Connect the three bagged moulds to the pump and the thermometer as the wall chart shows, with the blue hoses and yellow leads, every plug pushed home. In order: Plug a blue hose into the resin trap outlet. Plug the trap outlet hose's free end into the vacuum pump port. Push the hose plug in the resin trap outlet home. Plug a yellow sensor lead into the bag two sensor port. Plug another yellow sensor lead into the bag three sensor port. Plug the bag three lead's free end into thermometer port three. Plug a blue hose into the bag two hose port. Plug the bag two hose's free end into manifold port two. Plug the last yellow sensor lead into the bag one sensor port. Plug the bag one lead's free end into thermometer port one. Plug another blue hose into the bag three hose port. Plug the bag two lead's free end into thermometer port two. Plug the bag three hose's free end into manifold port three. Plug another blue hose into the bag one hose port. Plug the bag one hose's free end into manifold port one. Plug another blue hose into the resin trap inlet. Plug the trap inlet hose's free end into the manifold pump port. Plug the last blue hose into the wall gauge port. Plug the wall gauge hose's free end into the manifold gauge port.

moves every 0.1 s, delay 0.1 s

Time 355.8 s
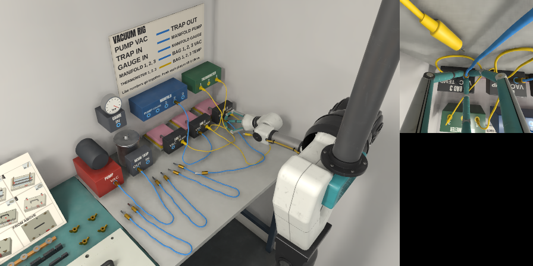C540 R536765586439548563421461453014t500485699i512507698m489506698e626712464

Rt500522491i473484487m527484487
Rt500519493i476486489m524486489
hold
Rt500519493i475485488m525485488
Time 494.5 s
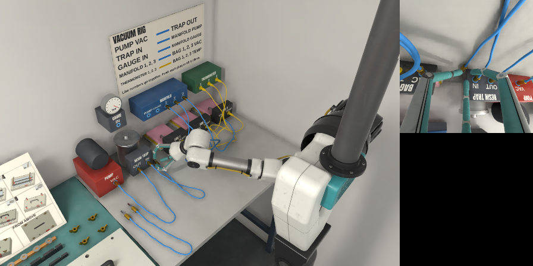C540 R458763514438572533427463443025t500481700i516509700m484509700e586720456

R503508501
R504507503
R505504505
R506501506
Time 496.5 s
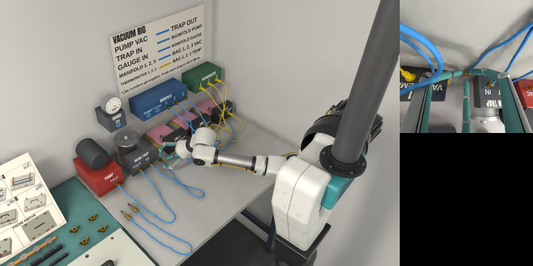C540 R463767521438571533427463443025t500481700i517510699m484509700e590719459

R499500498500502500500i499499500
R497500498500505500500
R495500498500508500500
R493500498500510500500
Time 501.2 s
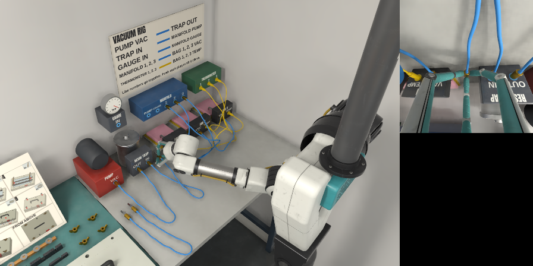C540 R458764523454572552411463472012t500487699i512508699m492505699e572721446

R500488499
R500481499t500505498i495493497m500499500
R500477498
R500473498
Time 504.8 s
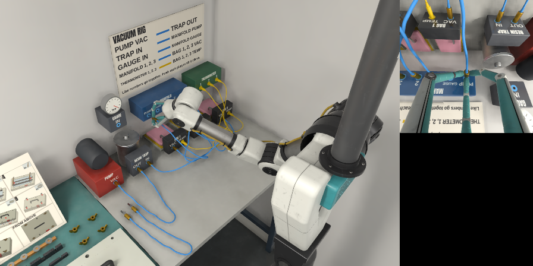C540 R455722537445568548417462460012t500487699i512507699m492505699e568711464

R497498501
R497499502
R497499502
R497499502
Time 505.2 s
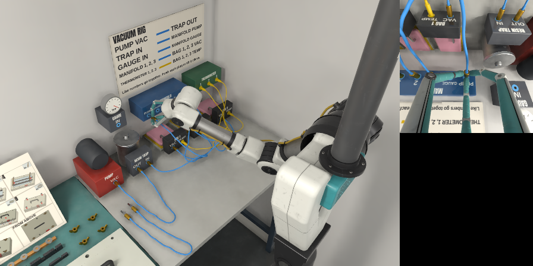C540 R454722538445568548417462460012t500487699i512507699m491504699e567711464

R497498501
R497498501
hold
hold
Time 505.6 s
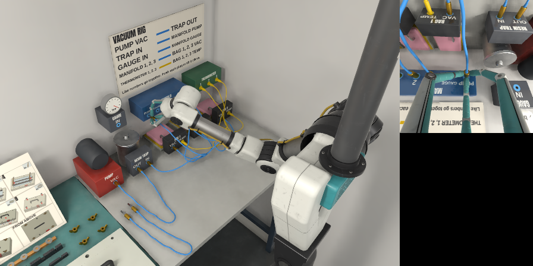C540 R453722539445568548417462460012t500487699i512507699m491504699e566710465

hold
Rt500505499i495496498
Rt500501500i498499500
Rt500499500i501500500m499500500
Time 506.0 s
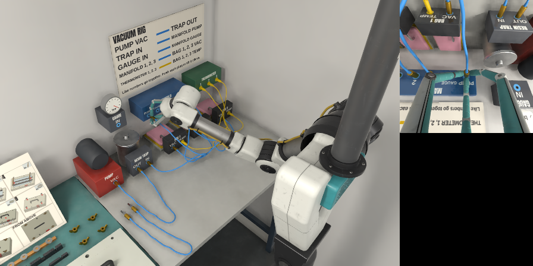C540 R453722539445568548417462460012t500487699i513507699m492504699e566710465

Rt500499500i501501500m498501500
Rt500498500i502501500
Rt500497500i502501500m497502500
Rt500496500i503501500m497502500
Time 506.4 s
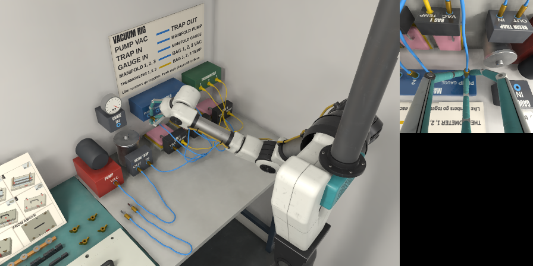C540 R453722540445568548417462460016t500484699i515508699m490505699e566710465

Ri501501500m495504501
Ri501501500m496503501
hold
Rm498501500
R501500498502500502500
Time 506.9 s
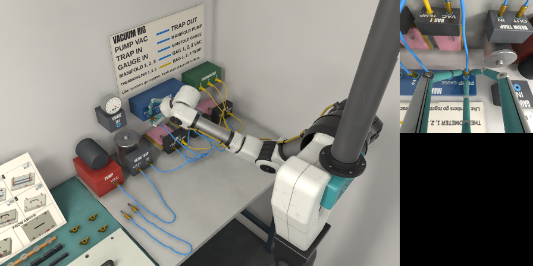C540 R453722540445568548417462460025t500481699i517510700m484509700e566710465

R502501497504501504500
R503503495507501507500
R504503495509502510500
R504505494510502511500
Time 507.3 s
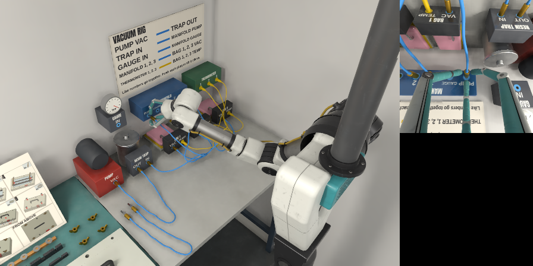C540 R453723539443565551418460459026t500481699i517510700m483510699e568712463

R505505494511502512500
R504505494512501512500
R504505494511501512500
R502504494509501509500
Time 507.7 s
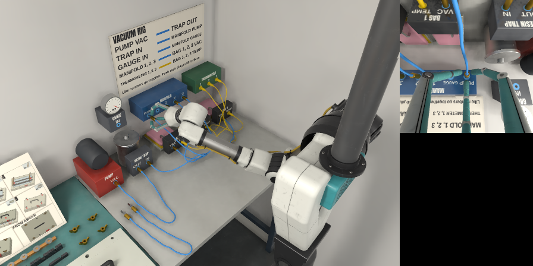C540 R454724538437551559423455456026t500481699i517510700m483510699e575718457

R501503495506501507500
hold
R501500498502500502500
hold
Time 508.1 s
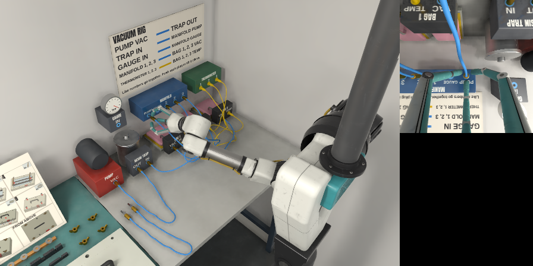C540 R454725537433540563426452453026t500481699i517510700m483510699e578721451

R501498498501500500500
R500498498
hold
Ri499500500
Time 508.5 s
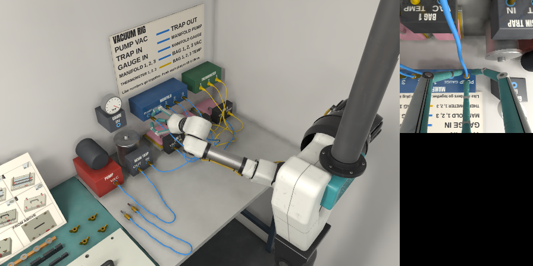C540 R455725537433539563426452452026t500481699i517510700m483510699e578721450

Rt500503499i497498499m503498499
R499498500t500508497i489494496m511494496
Rt500504500i496498500m504498500
Ri499499502m501500502
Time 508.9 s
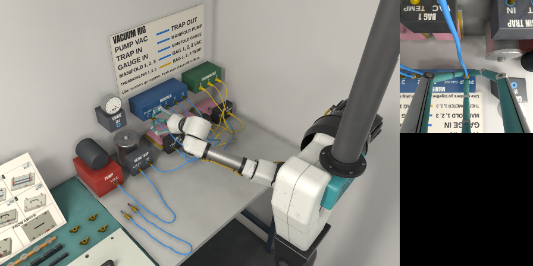C540 R454725537433539563426452452013t500486698i511506698m489506697e578721450

R500498499t500503499i494496498m505497499
Rt500515494i480488491m520488491
Rt500525489i468482482m532482482
Rt500525489i468481482m532482482
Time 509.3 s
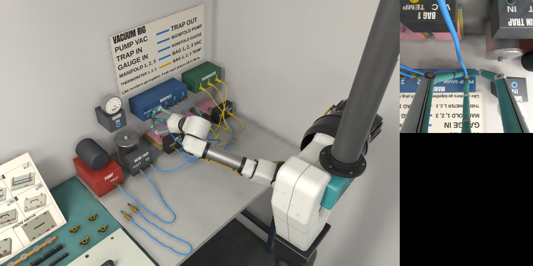C540 R454725538433539563426452452010t500488698i510506698m491505698e578721451

Rm530483484
Rt500523490
hold
R500499499
R499499500
hold
R497499501
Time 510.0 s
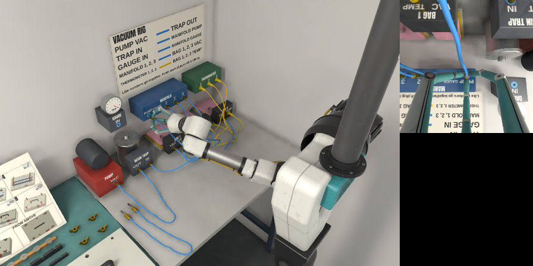C540 R454725538433539563427452452009t500489697i509506698m491505697e578721451

R497499502
R496499503
R496500504
R496500504
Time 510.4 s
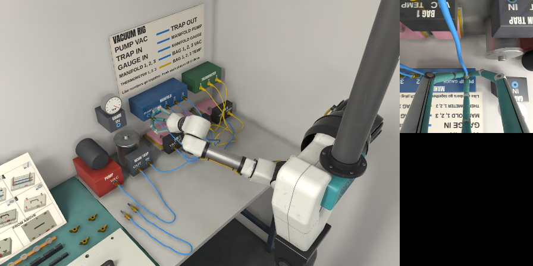C540 R454725538433539563427452452009t500489697i510506698m491505697e577721451

R496500504
R496500504i469480482
R496500504
R495500505
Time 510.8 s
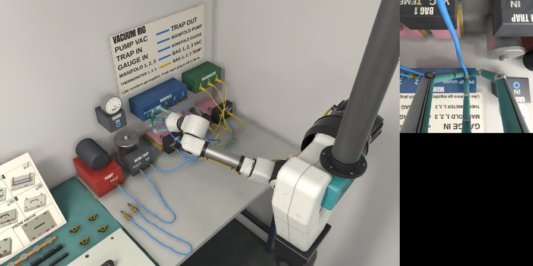C540 R453725539433539563427452452009t500489697i510506698m492505697e576720452

R494500506
R494500507
R493500507m528484486
R493500508
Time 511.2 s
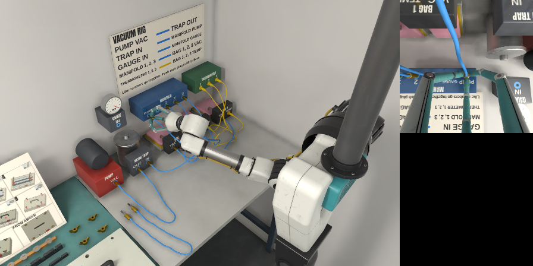C540 R452725540433539563427452452009t500488697i510505698m492505696e575720452

R494500507
R494500507
R494500506
R495500506
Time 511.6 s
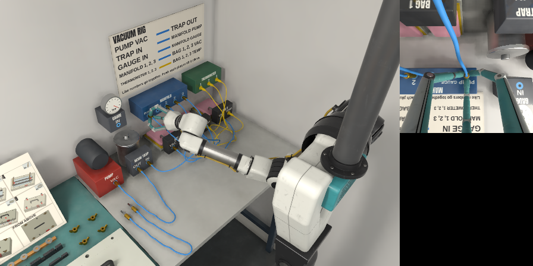C540 R451725542433539563427452452009t500489697i511505698m492506696e574719453

Ri467481482m527483487
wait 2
R497501503
R499500502
R500500500
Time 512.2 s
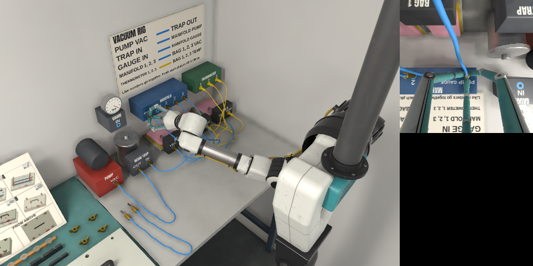C540 R450725542433539563427452452009t500488697i511505698m493505696e573719454

R501500498
R503500497
R504499495
hold
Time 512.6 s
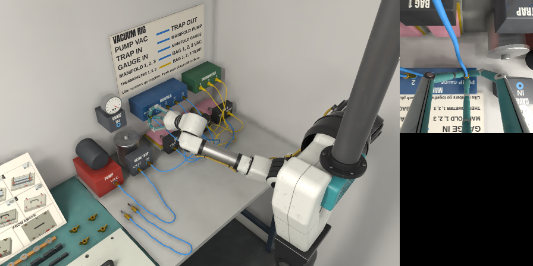C540 R451725542433539563427452452009t500489697i510506698m492506697e574719453

Ri467480481m528481485
hold
hold
R502499497t501516494i475484487m520486490
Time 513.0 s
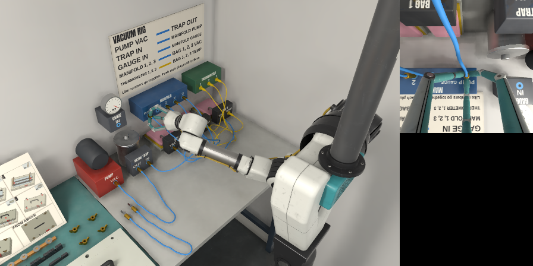C540 R451725541433539563427452452009t500489697i510506698m492506697e575719453

R501499498t501511496i483489492m513491494
Rt500504499i494496498m505497499
Rt500500499i500501500m500501500
R500499499t500499500i501500500m499500500
R500499499t500499500i501500500m499500500
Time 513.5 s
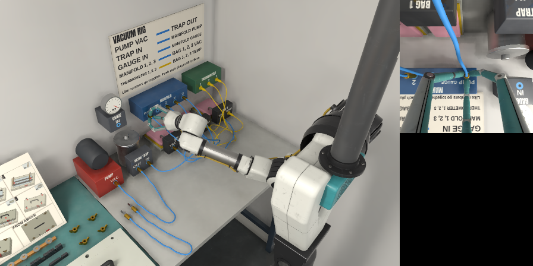C540 R451725541433539563427452452012t500487697i511507698m490507698e574719453

Rt500499500
Ri500500499m500500499
hold
Rt500501500
Rm500499500
Rt500501500
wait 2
R504489494499500499500
R509480489498500498500t500501500
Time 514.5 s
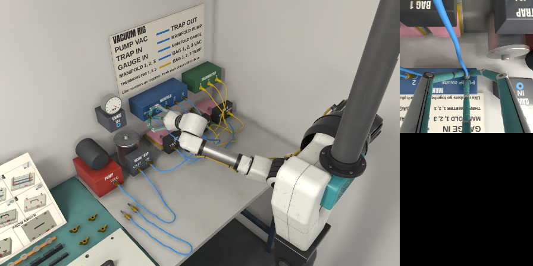C540 R451725541433539563426452452015t500487697i512508698m489507697e574719453

R514471480497499497500
R516469472496499495500i499499500
R512473460495499494500t500497501i502501501m497502501
R505478449494499493500t500495502i503501502m496502502
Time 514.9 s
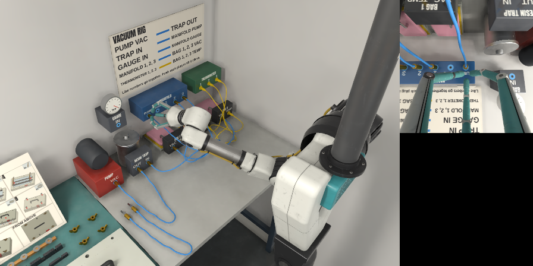C540 R455717535434544561425453453014t500488697i512508698m489507697e577719454

R498488442494499494500t500495502i504501501m496502502
R493495441495499495500t500497501m497501501
R489503441496499495500m498501500
R485508441497499496500t500499500
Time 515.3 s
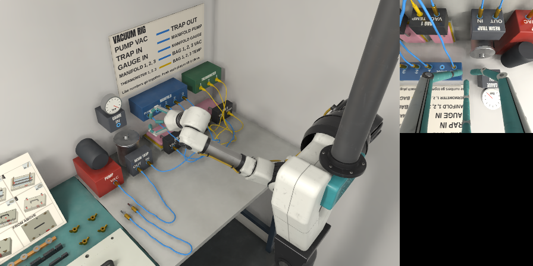C540 R455713517437552558423455455024t500482699i516509699m484509699e575721450

R482513439497499496500i500501500
R480517439496499496500
R479518439496499496500
R478519441496499496500
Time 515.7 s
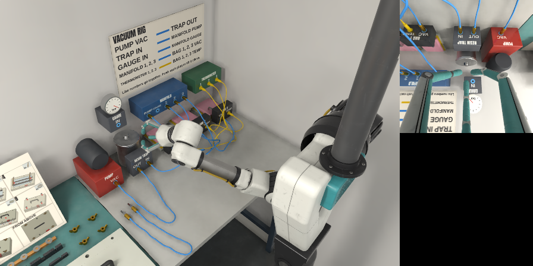C540 R449718498439557555421457456025t500481699i516510699m483509699e570723440

R477522442497499496500
R478524443497499496500
R480525444497499496500
R482525446496499496500
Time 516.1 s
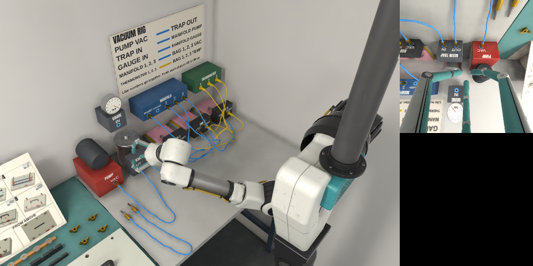C540 R442726479441562552420459457025t500481699i516510699m483509699e564723430

R486527449496500497500
R488530451497500497500
R491535452497499497500
R492540453498499497500
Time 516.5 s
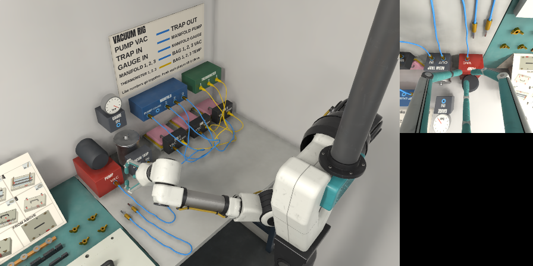C540 R437736462443566549418461458025t500481699i516510699m483509699e561723421

R493545456497499497500
R495549462
R496546473498499498500
R499543484498499498500
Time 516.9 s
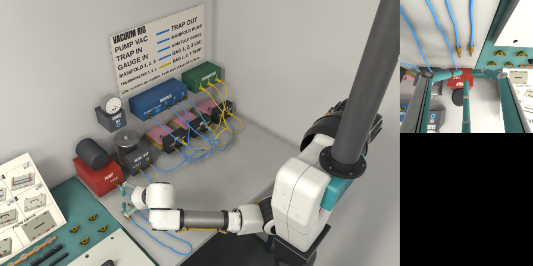C540 R435751449445569547417462459025t500481699i516510699m483509699e561723413

R499534492498499498500
R500527496498499498500
R500516498
hold
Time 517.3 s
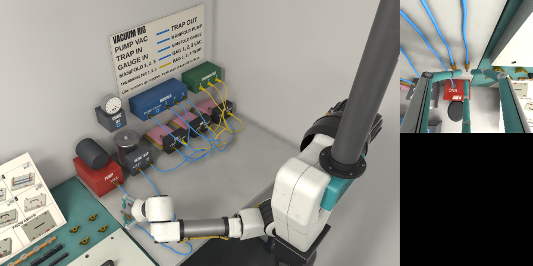C540 R435763446446571545417463459025t500481699i516510699m483509699e562723412

hold
hold
R500499499
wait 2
R499501499
R499502498
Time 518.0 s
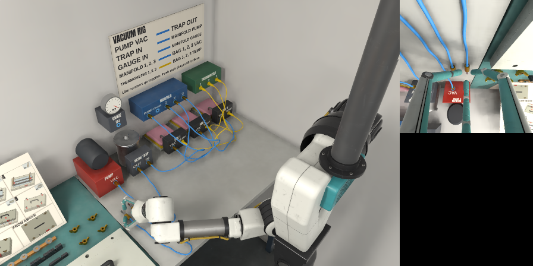C540 R435764446446572545417463459025t500481699i516510699m483509699e562723412

R498505498499500501500
R498507499t500501500i499499500m501500500
R498509500t500503500i496497499m505497499
R499509500t500501500i499499500m501499500
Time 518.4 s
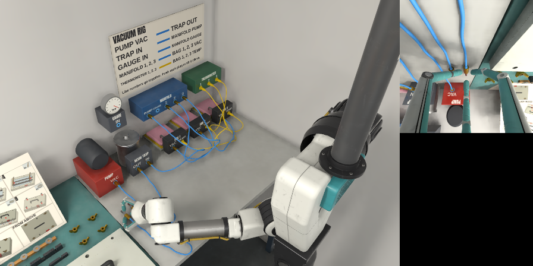C540 R434766446446572544417462459024t500482699i516509699m484509699e562723412

R499507500t500503499i496498499m504498499
R499505499t500499501i502501501m498501501
R500504499i502501501
R500503499t500498501
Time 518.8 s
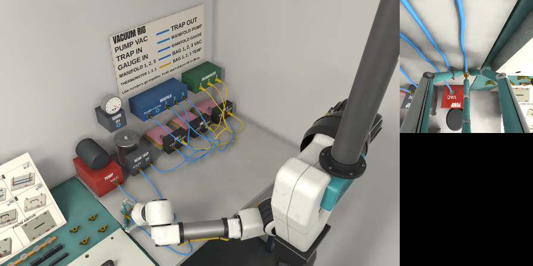C540 R434768446446571544417462459020t500484699i514508699m486508699e562723413

hold
hold
Rt500497500
Rt500504500i496497500m505497500
Rt500503501
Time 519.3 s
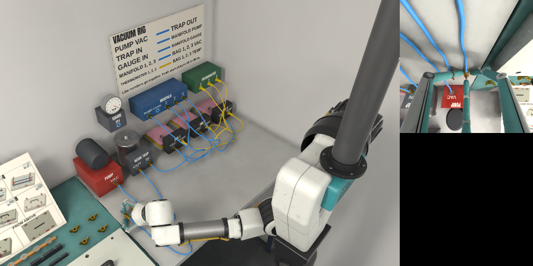C540 R434769446446571544417462459021t500484699i514509699m485509700e562723413

Rt500503501i496497500m505497500
Ri498497499m502499499
Rt500504498i492494497m507496497
Rt500505498i491493496m507496497
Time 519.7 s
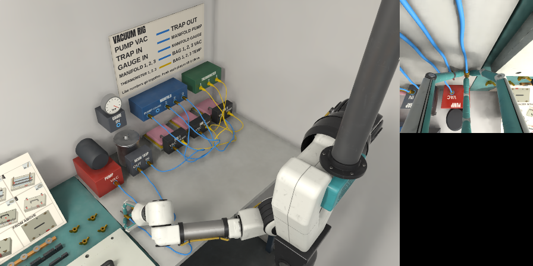C540 R434769446446571544417462459013t500487700i512508700m490506699e562723413

Rt500507498i490493496m507496498
hold
Ri491492497
hold
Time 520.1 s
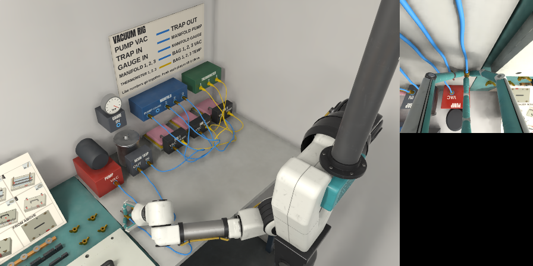C540 R434769446446571544417462459011t500488699i511508699m492505699e562723413

hold
R500500499
R500497499
R500494499
R500491498t500506498i493492496m505498498
